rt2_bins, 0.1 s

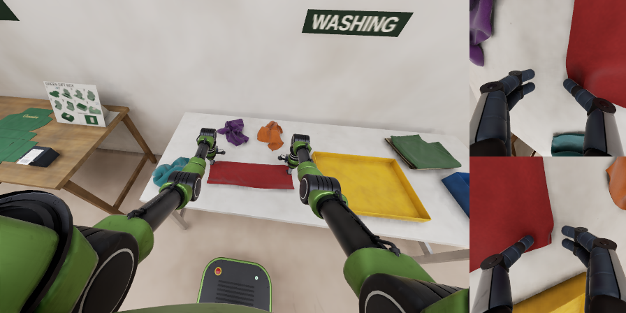R 721 -236 30, 35 0 -94, 94 -1 35, 44, tips 0 -31 146, 12 30 146, -12 30 147. L 732 232 33, 47 1 -88, -88 0 -47, 44, tips 0 34 146, 12 -28 147, -12 -27 146. Base. Head 8 52. Camera 110 10 861, 61 9 -79, 14 -99 0

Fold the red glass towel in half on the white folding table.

0 128 128 128 128 128 128 167 128 128 128 128 128 128 128 128 128 125 127 131 127 128 128 159 128 127 128 128 128 128 128 128 128 128 128 128 128 128
